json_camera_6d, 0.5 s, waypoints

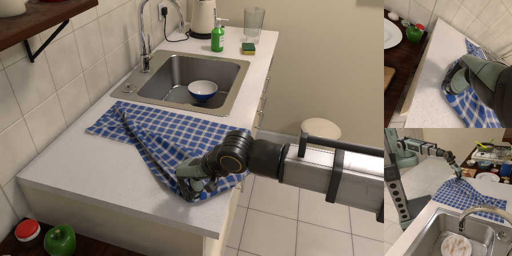R -7 179 817, -1 80 61, -81 -37 46, 0, tips 15 39 123, 21 49 125, 8 50 125, -13 47 122. Camera 1564, 0 -80 -60
{"arm": {"position": [-0.007, 0.179, 0.817], "rotation": [-0.590, 0.483, -0.647, -0.807, -0.366, 0.463], "gripper": 0.000, "thumb": [0.015, 0.039, 0.123], "index": [0.021, 0.049, 0.125], "middle": [0.008, 0.050, 0.125], "ring": [-0.013, 0.047, 0.122]}}

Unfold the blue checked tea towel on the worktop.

{"arm": {"position": [-0.007, 0.179, 0.817], "rotation": [-0.590, 0.483, -0.647, -0.807, -0.366, 0.464], "gripper": 0.000, "thumb": [0.018, 0.055, 0.115], "index": [0.020, 0.043, 0.121], "middle": [0.005, 0.050, 0.123], "ring": [-0.013, 0.058, 0.123]}}
